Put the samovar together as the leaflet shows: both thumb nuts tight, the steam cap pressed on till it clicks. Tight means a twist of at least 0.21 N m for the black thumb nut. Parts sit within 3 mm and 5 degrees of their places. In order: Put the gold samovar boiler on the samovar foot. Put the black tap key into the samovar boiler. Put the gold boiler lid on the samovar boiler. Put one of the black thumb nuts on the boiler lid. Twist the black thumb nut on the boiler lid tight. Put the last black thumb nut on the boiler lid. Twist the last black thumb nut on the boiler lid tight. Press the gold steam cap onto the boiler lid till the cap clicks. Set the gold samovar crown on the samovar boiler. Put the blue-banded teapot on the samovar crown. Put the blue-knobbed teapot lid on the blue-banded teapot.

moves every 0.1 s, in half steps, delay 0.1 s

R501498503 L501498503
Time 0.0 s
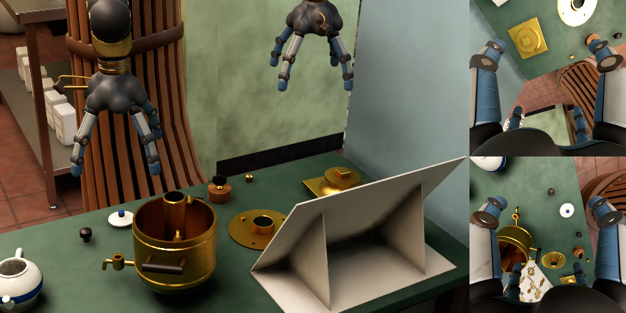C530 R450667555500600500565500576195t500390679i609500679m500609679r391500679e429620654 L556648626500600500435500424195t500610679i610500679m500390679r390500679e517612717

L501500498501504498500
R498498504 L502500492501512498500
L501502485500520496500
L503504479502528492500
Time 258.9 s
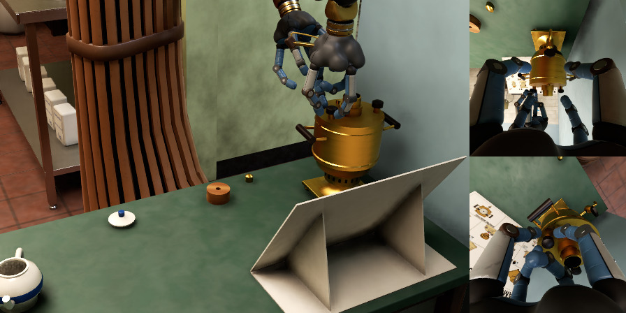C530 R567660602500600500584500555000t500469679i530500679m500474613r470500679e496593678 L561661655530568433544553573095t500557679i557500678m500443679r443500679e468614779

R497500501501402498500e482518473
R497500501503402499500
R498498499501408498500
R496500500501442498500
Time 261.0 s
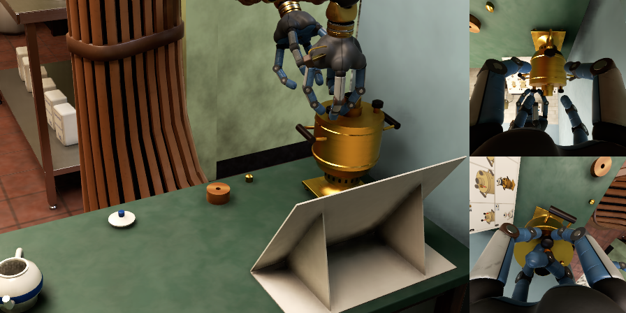C530 R567660602500600500497500600000t500469679i522500679m500474613r476500680e489600670 L561661655530568433544553573095t500557679i557500678m500443679r443500679e468614779

Ri496500500r504500500
Ri496500500
Rr504500499
Ri495500499r506501499
R497500501500508500500i493501497r506501498e508494506
R497500501500542500500i491501496r508501497e515488514
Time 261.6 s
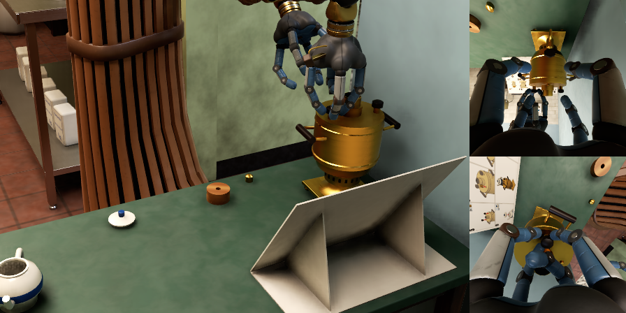C530 R567660602500600500497500600000t500469678i520500681m500474613r477500681e489599670 L561661655530568433544553573095t500557679i557500678m500443679r443500679e468614779

R497500501500580500500r509500496
R497500501500598500500e525480523
R497500501500600500500
R499500502500600500500e528474525
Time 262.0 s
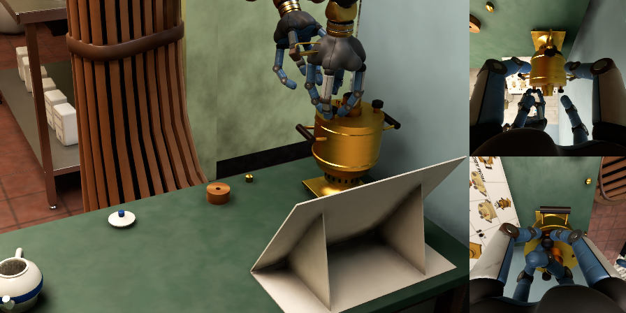C530 R567660602500600500546500589000t500470678i520500681m500474613r477502681e492597674 L561661655530568433544553573095t500557679i557500678m500443679r443500679e468614779

R497500501499600502500
R498500499499600502500
R498500499500600500500e530470521
R498500499500600500500
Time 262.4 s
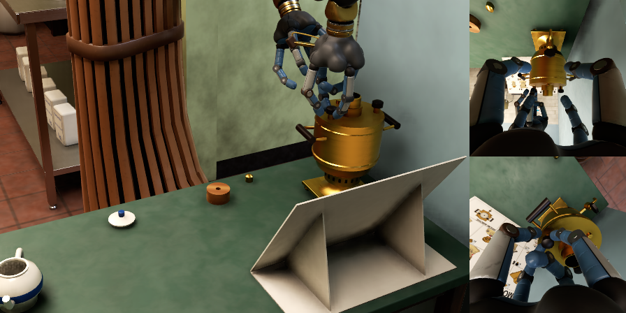C530 R568660602500600500595500531000t500470678i520500681m500474613r478502681e497592679 L561661655530568433544553573095t500557679i557500678m500443679r443500679e468614779

R496500498499592502500i492501497
R496500498499556502500e520480510
R496500498500520500500r507498497
hold
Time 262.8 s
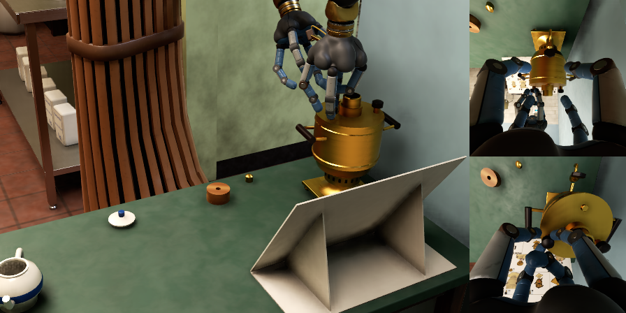C530 R568660602500600500595500470000t500470678i520500681m500474613r478502681e503586684 L561661655530568433544553573095t500557679i557500678m500443679r443500679e468614779

Ri492501496
Ri504500500r496500500
hold
Ri504500500r496500500
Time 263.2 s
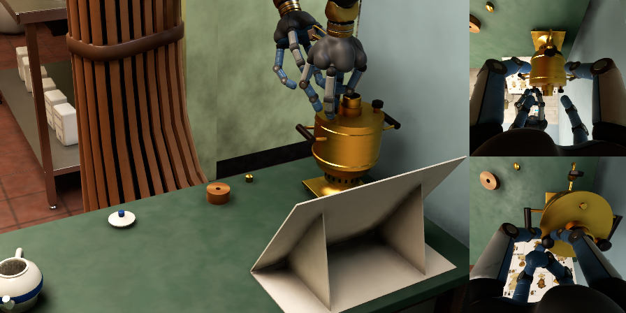C530 R568660602500600500595500468000t500470678i522500681m500474613r477502681e503586684 L561661655530568433544553573095t500557679i557500678m500443679r443500679e468614779

Ri505500500r495500500
R497498501r497499500
Ri504500500r497499500
Ri504500499r497498499
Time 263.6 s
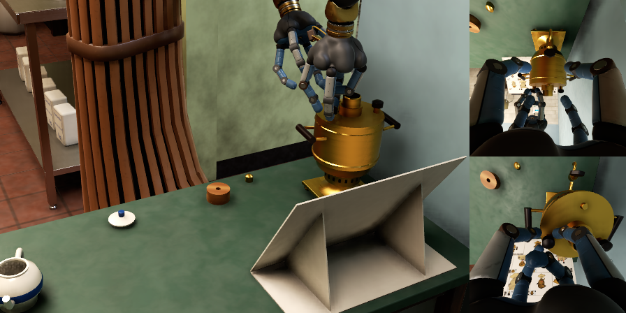C530 R568661602500600500595500468000t500470678i527500681m500474613r472502681e503586684 L561661655530568433544553573095t500557679i557500678m500443679r443500679e468614779

hold
hold
Ri500500499r500500499
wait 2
R497498501500458500500
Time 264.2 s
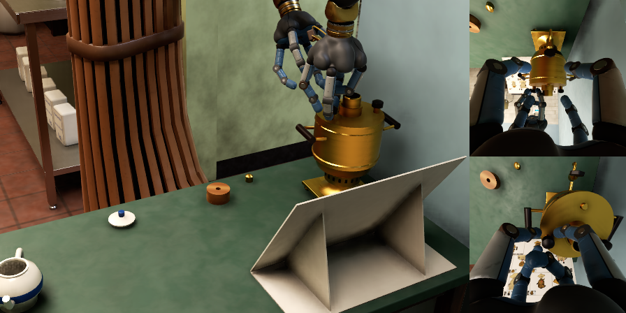C530 R568661602500600500595500469000t500469679i530500679m500474613r470500679e503586684 L561661655530568433544553573095t500557679i557500678m500443679r443500679e468614779

R497498501500414500500
R496500498500400500500e476526475
R496500498501400498500
R497500501501400498500
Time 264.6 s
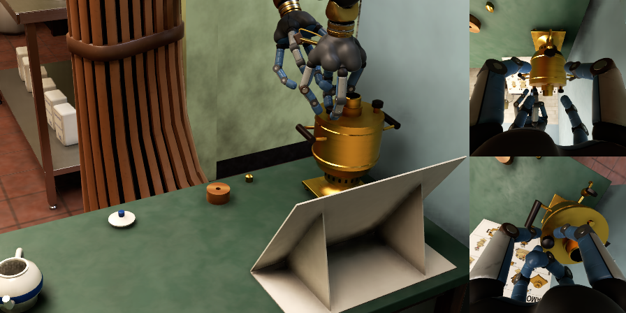C530 R568660602499600500598501519000t500469679i530500679m500474613r470500679e499590680 L561661655530568433544553573095t500557679i557500678m500443679r443500679e468614779

R497500501500400500500e479522474
R497498501500400500500
R497498501501402498500
R497498501503402499500e482516473
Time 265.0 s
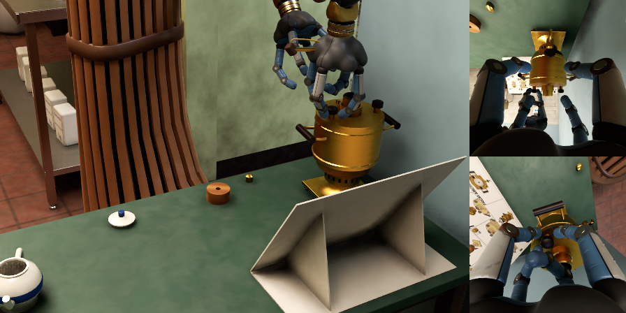C530 R568660602499600499557501582000t500469679i530500679m500474613r470500679e493596675 L561661655530568433544553573095t500557679i557500678m500443679r443500679e468614779

R496500498501408498500
R496500500501442498500
hold
hold
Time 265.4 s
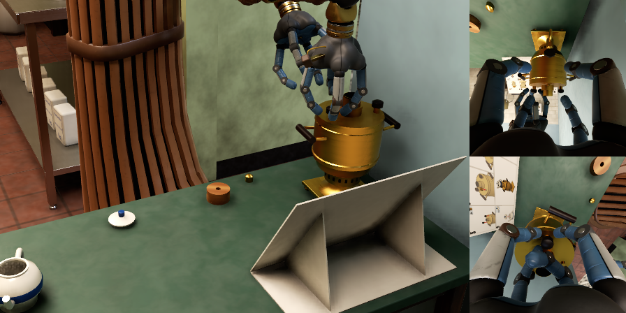C530 R567661602500600500498500600000t500469679i530500679m500474613r470500679e489600670 L561661655530568433544553573095t500557679i557500678m500443679r443500679e468614779

hold
R498498499500500500500i496500500r504500500
hold
Ri496500500r504500500
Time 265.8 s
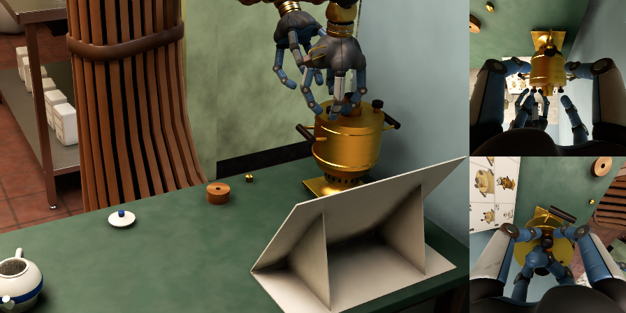C530 R567661602500600500497500600000t500469679i528500679m500474613r472500679e489600670 L561661655530568433544553573095t500557679i557500678m500443679r443500679e468614779

Ri496500500r504500500
Ri496500500r504500500
Ri496500500r504500500
Ri496500500r504500500
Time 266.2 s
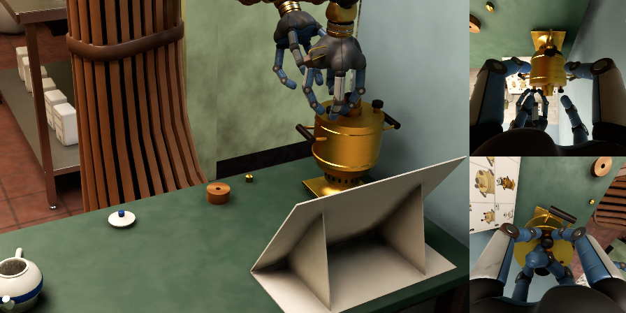C530 R567661602500600500497500600000t500469679i523500679m500474613r476500680e489600670 L561661655530568433544553573095t500557679i557500678m500443679r443500679e468614779

Ri496500500r504499500
Ri496500500r504499500
R497500501i496500500
Ri495500499r505499499
Ri494500498r506499498
R497500501500508500500i492501496r508499497
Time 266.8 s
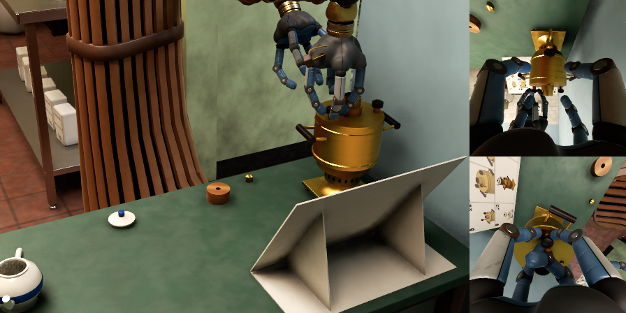C530 R567660602500600500497500600000t500469678i521500681m500474613r477500681e489599670 L561661655530568433544553573095t500557679i557500678m500443679r443500679e468614779

R497500501500544500500i491501496r509500496e514488513
R498500499500580500500
R497500501500596500500
R497500501500600500500e525478526
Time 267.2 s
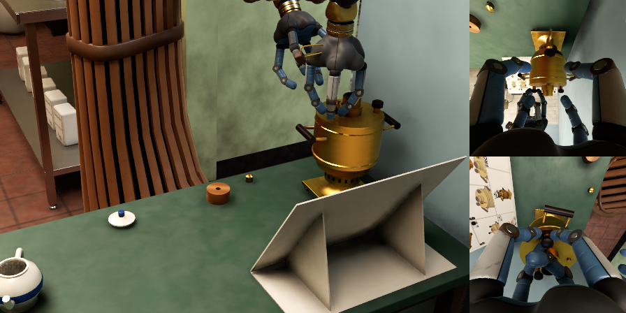C530 R568660602500600500529500596000t500470678i520500681m500474613r478501681e491598673 L561661655530568433544553573095t500557679i557500678m500443679r443500679e468614779

R497500501500600500500
R497500501499600502500e531472524
R496498498499600502500
R496498498499600502500e530470521
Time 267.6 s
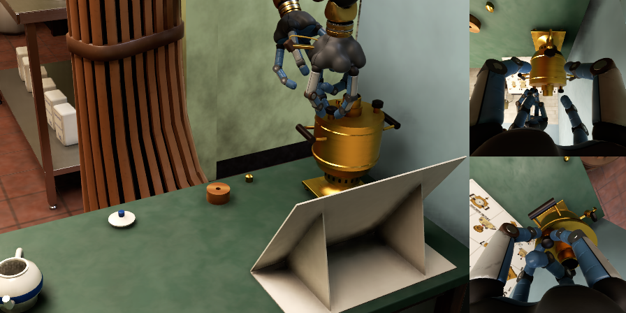C530 R568660602500600500587500549000t500470678i520500681m500474613r478502681e496593678 L561661655530568433544553573095t500557679i557500678m500443679r443500679e468614779

R496500498500600500500
R497500501500592500500
R497498501499556502500e520478510
R496500500499520502500
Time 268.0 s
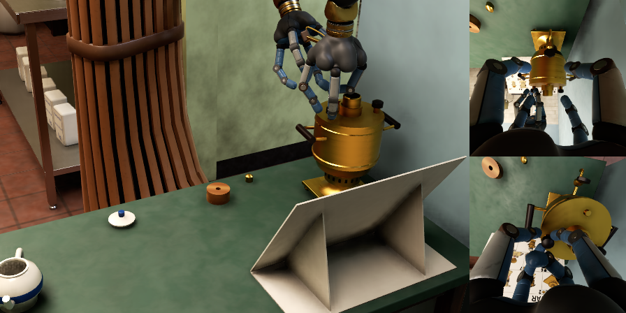C530 R568660602501600500597500477000t500470678i520500681m500474613r478502681e502587683 L561661655530568433544553573095t500557679i557500678m500443679r443500679e468614779

R496500498
hold
Ri504500500r496500500
hold
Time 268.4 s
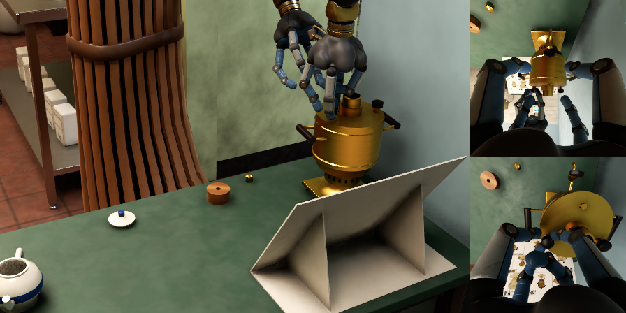C530 R568660602500600500595500468000t500470678i521501681m500474613r478502681e503586684 L561661655530568433544553573095t500557679i557500678m500443679r443500679e468614779

Ri504500500r496500500
Ri505500500r495500500
R497498501r497500500
Ri504500500r497499500
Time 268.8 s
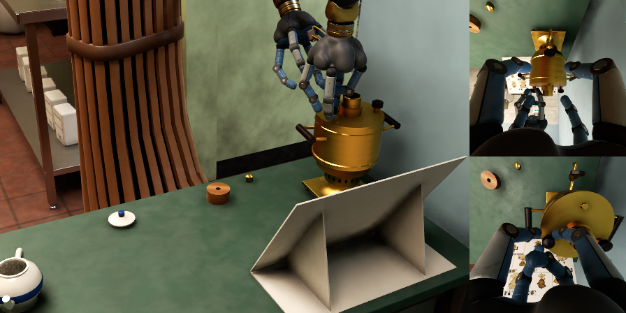C530 R568661602500600500595500468000t500470678i526501681m500474613r473502681e503586684 L561661655530568433544553573095t500557679i557500678m500443679r443500679e468614779

Ri503499499r498499499
Ri503499499r497499499
Ri501500499r499499499
Rr500499499
Ri500500499
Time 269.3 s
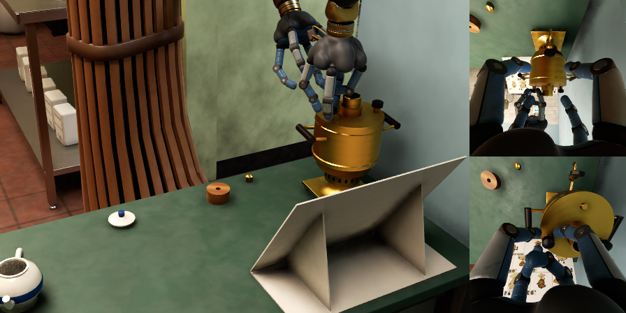C530 R568660602500600500595500468000t500469679i529500679m500474613r471500679e503586684 L561661655530568433544553573095t500557679i557500678m500443679r443500679e468614779

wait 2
R497498501500456500500
R498498499500414500500
R496500498501402498500e476526475
R496500500501400498500
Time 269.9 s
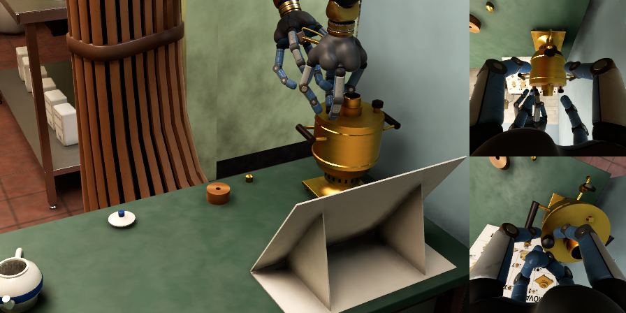C530 R568660602499600500600501510000t500469679i530500679m500474613r471500679e500589681 L561661655530568433544553573095t500557679i557500678m500443679r443500679e468614779

R497498501501400498500e479524474
R497500501500400500500
R499498502500400500500
R496500500503400499500e482516473
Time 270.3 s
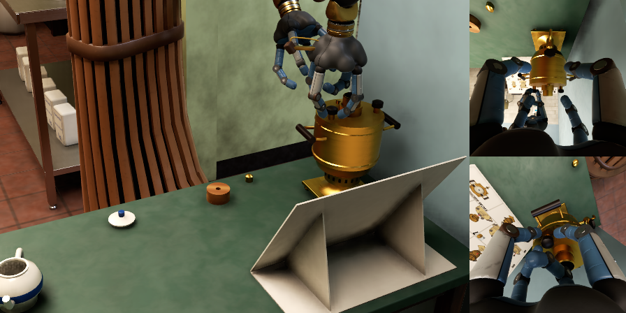C530 R568660602499600499565501576000t500469679i530500679m500474613r471500679e494595677 L561661655530568433544553573095t500557679i557500678m500443679r443500679e468614779

R497498501503402499500
R498498499501408498500
R497498501500442500500
R497498501
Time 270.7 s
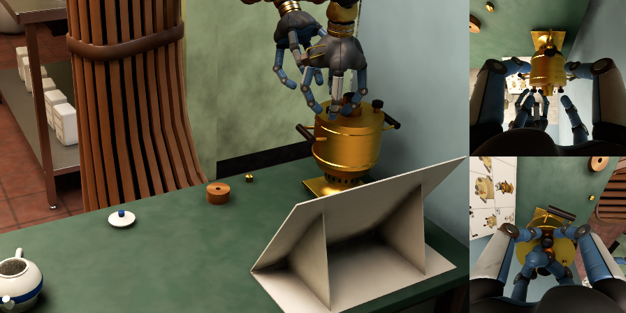C530 R567660602499600500500500600000t500469679i530500679m500474613r471500679e490599671 L561661655530568433544553573095t500557679i557500678m500443679r443500679e468614779

hold
hold
Ri496500500r504500500
hold
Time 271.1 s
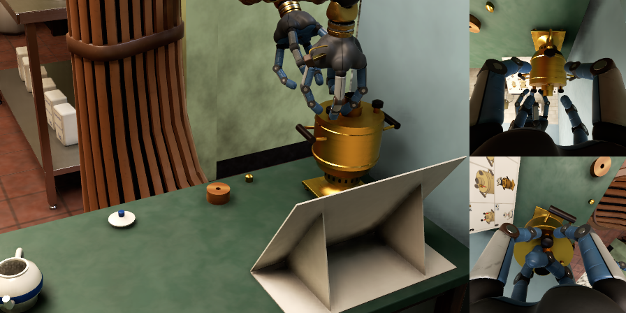C530 R567660602499600500497500600000t500469679i530500679m500474613r471500679e489599670 L561661655530568433544553573095t500557679i557500678m500443679r443500679e468614779

Ri496500500r504500500
Ri496500500r504500500
Ri496500500r504500500
Ri496500500r504500500
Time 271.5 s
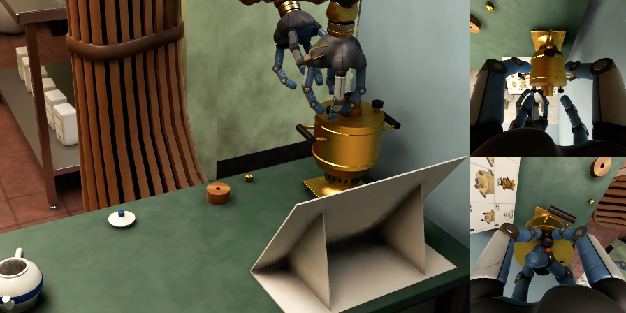C530 R567660602499600500497500600000t500469679i525500679m500474613r476500679e489599670 L561661655530568433544553573095t500557679i557500678m500443679r443500679e468614779

Ri496500500r504500500
Ri496500500r504500500
Ri496500500r504500500
Ri496500500
Rr505500499
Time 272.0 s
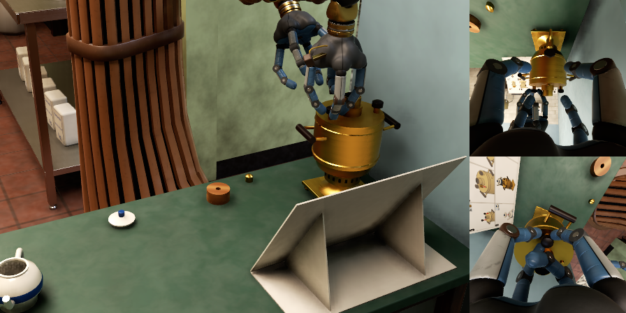C530 R567660602499600500497500600000t500469679i521500680m500474613r478500681e489599670 L561661655530568433544553573095t500557679i557500678m500443679r443500679e468614779

Ri495500499r507500498
R496502500501506498500i493500498r508501496
R496502498500542500500i492500496r509501496e512490512
R496502498500580500500
R497502501500598500500e525480526
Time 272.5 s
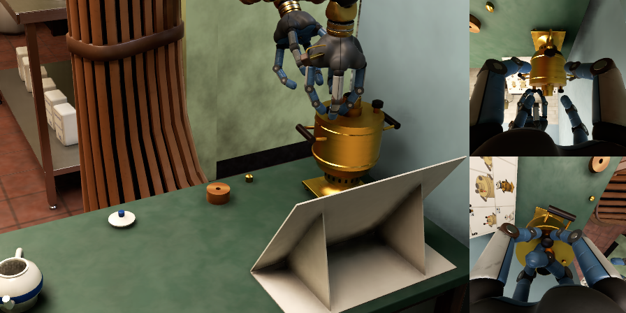C530 R567660602500600500511500599000t500470678i520500681m500474613r478502681e490599671 L561661655530568433544553573095t500557679i557500678m500443679r443500679e468614779

R497500501500602500500
R497500501500602500500e528474525
R497500501499600502500
R497500501499600502500
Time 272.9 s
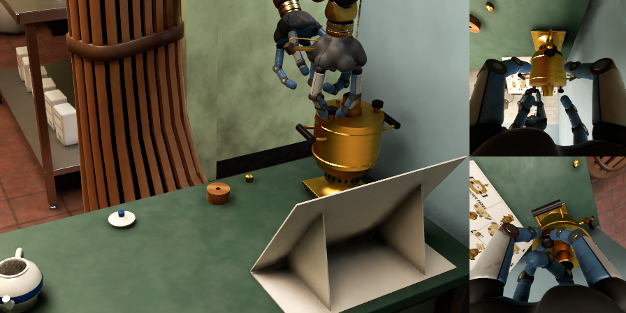C530 R568660602501600500576499565000t500470678i520499680m500474613r478504681e495594677 L561661655530568433544553573095t500557679i557500678m500443679r443500679e468614779

R497500501499600502500e530470521
R496500498500600500500
R496500500500592500500e529468518
R496500500499556502500
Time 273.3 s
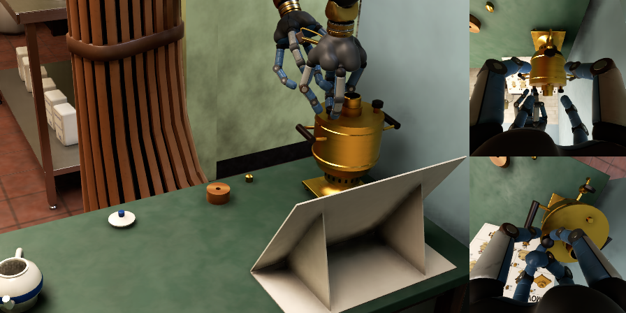C530 R568660602500600500600500493000t500470678i521499680m500474613r479504681e501588682 L561661655530568433544553573095t500557679i557500678m500443679r443500679e468614779

R496500500499520502500
R496500500500502500500i493501497
hold
Ri504500500r496500500
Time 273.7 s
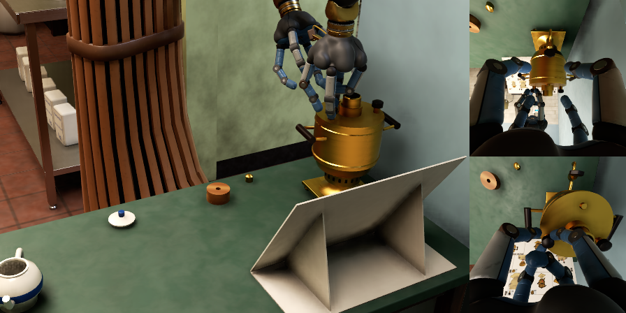C530 R568660602500600500595500468000t500470678i521499680m500474613r479504681e503586684 L561661655530568433544553573095t500557679i557500678m500443679r443500679e468614779

hold
Ri504500500r496500500
R498498499i504500500r496499500
Ri504500500r496498500
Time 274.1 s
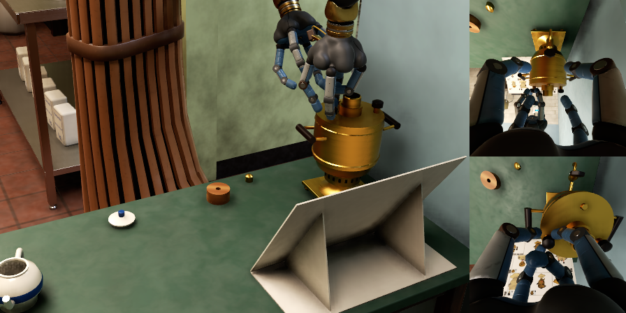C530 R568661602500600500595500469000t500470678i524499680m500474613r475504681e503586684 L561661655530568433544553573095t500557679i557500678m500443679r443500679e468614779

Ri504500500r496497500
Ri504501500r496497500
Ri502501499
Rr499499499
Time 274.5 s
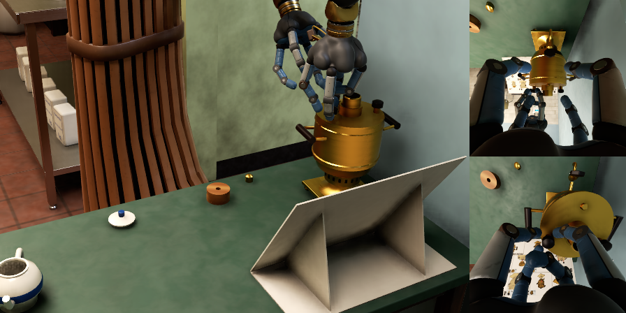C530 R568660602500600500595500469000t500470678i529499680m500474613r471501681e503586684 L561661655530568433544553573095t500557679i557500678m500443679r443500679e468614779

hold
hold
R497498501500458500500r500499499
R496498500500416500500
R496500500500400500500e476528475
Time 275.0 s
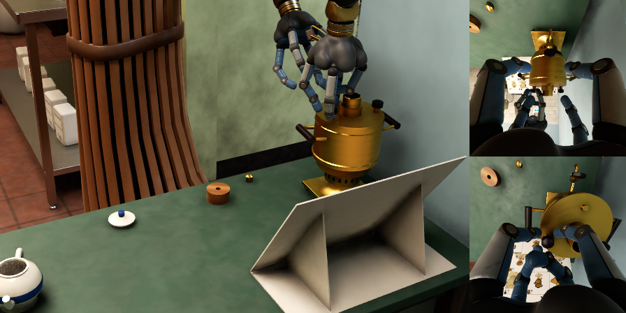C530 R568660602500600500598500481000t500469679i530500679m500474613r470500679e502587683 L561661655530568433544553573095t500557679i557500678m500443679r443500679e468614779

R498500499501400498500
R497498501501400498500
R496498500501400498500e479522474
R497500501500400500500
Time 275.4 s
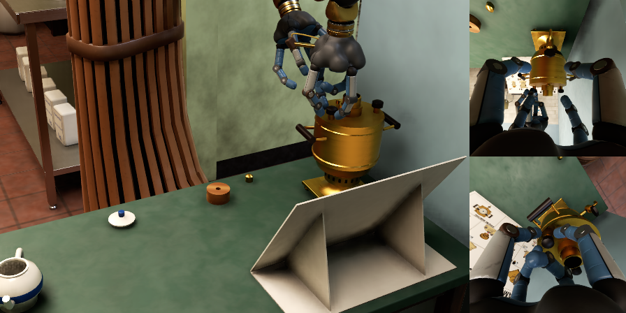C530 R568660602500600500584500555000t500469679i530500679m500474613r470500679e495594678 L561661655530568433544553573095t500557679i557500678m500443679r443500679e468614779

R498500499500402500500
R497500501503400499500e483516472
R497498501503408499500
R497498501501444498500
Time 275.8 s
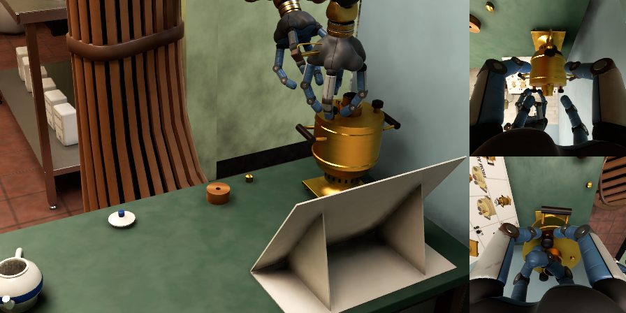C530 R567660602499600500522500598000t500469679i530500679m500474613r470500679e491598672 L561661655530568433544553573095t500557679i557500678m500443679r443500679e468614779

hold
R498498499500498500500
R496498498500500500500
hold
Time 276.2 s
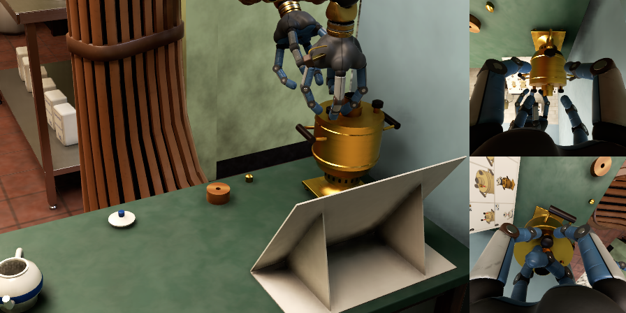C530 R567660602500600500497500600000t500469679i530500679m500474613r470500679e489599670 L561661655530568433544553573095t500557679i557500678m500443679r443500679e468614779

R497500501i496500500r504500500
hold
Ri496500500r504500500
Ri496500500r504500500
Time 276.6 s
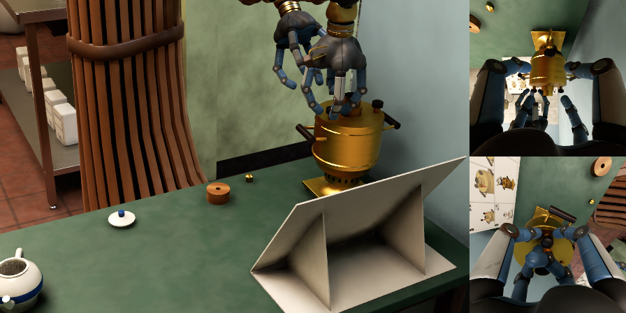C530 R567660602500600500497500600000t500469679i527500679m500474613r473500679e489599670 L561661655530568433544553573095t500557679i557500678m500443679r443500679e468614779

Ri496500500r504500500
Ri496500500r504500500
Ri496500500r504500500
Ri496500500r504501500
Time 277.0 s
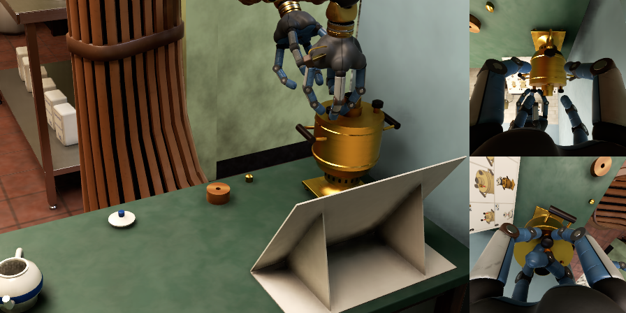C530 R567660602500600500497500600000t500469679i523500679m500474613r476500679e489599670 L561661655530568433544553573095t500557679i557500678m500443679r443500679e468614779

Ri495500499r504501500
hold
Ri495499499r504501500
Ri494499498r505501499
Ri493499497r507501498
R497500501500508500500i491499496r509501496
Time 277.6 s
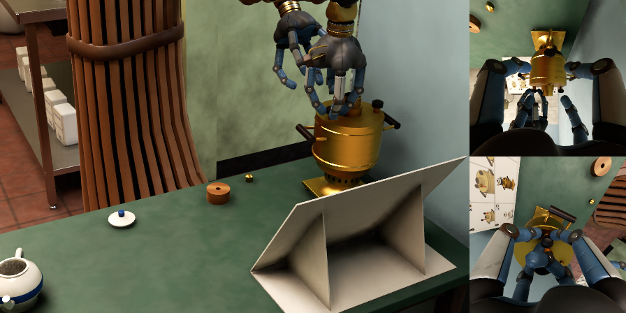C530 R567660602500600500497500600000t500470678i520500681m500474613r477500682e489599670 L561661655530568433544553573095t500557679i557500678m500443679r443500679e468614779

R498500499500542500500e512490512
R498500499500580500500
R497500501500596500500e524478525
R497500501500600500500
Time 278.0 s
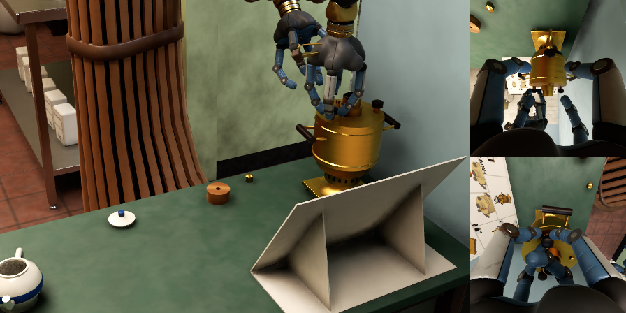C530 R567660602500600501538499593000t500470678i520498680m500474613r478503681e491598672 L561661655530568433544553573095t500557679i557500678m500443679r443500679e468614779

R497500501499600502500
R496500498499600502500e529474523
R498500499500600500500
R497500501500600500500e529470523
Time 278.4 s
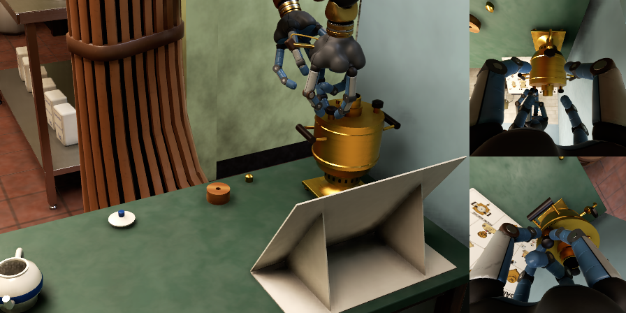C530 R568660602500600501591499540000t500470678i520498680m500474613r478504681e496593678 L561661655530568433544553573095t500557679i557500678m500443679r443500679e468614779

R496500500499600502500
R496500500499592502500
R496500500499556502500e520480510
R496500498500520500500
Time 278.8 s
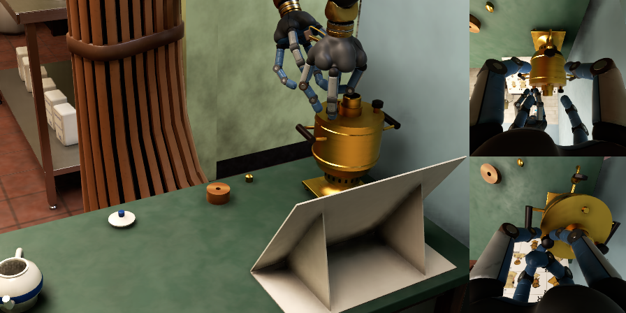C530 R568660602500600500596500472000t500470678i520498680m500474613r478505681e502587683 L561661655530568433544553573095t500557679i557500678m500443679r443500679e468614779

R496500498
hold
Ri504500500r496500500
hold
Ri504500500r496500500
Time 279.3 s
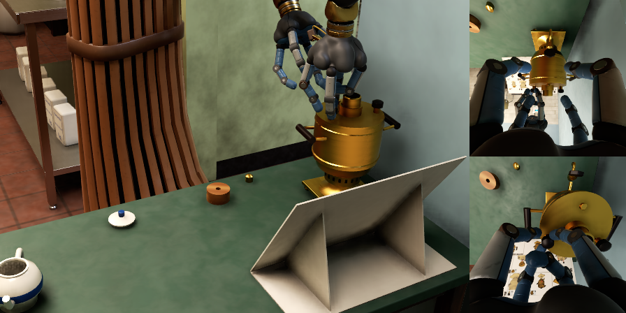C530 R568660602500600500595500468000t500470678i521498680m500474613r478505681e503586684 L561661655530568433544553573095t500557679i557500678m500443679r443500679e468614779

Ri504500500r495500500
Ri504500500r497498500
Ri504501500r496497500
Ri504501500
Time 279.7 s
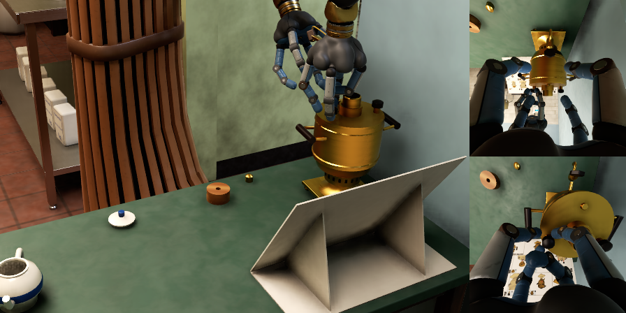C530 R568661602500600500595500468000t500470678i526498680m500474613r472504681e503586684 L561661655530568433544553573095t500557679i557500678m500443679r443500679e468614779

R497498501i504501500r498498499
Ri502501499
Rr500499499
Rr500499499
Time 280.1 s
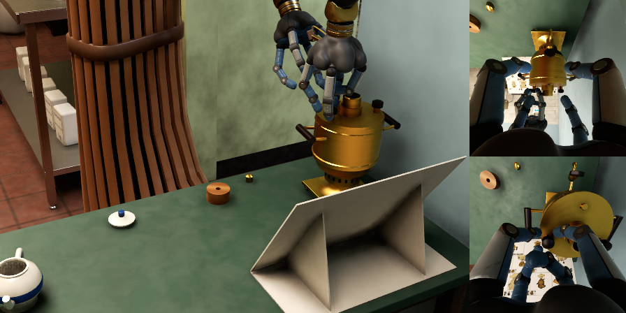C530 R568661602500600500595500468000t500469679i530500680m500474613r470501680e503586684 L561661655530568433544553573095t500557679i557500678m500443679r443500679e468614779

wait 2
R498498499500458500500
R498498499500414500500
R496500500500400500500e476528475
R496500500500400500500
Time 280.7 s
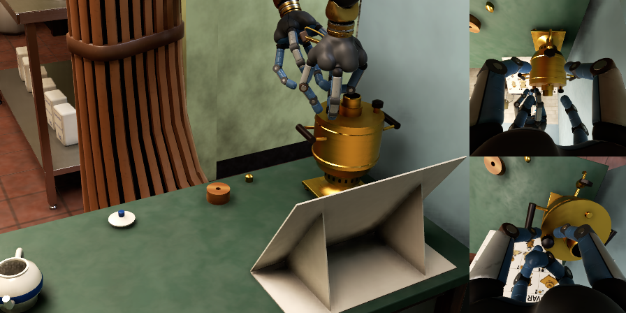C530 R568660602500600500600500500000t500469679i530500679m500474613r470500679e500589681 L561661655530568433544553573095t500557679i557500678m500443679r443500679e468614779

R496498500501400498500e477524474
R497498501501400498500
R499498502501400498500e480520473
R496500498500402500500
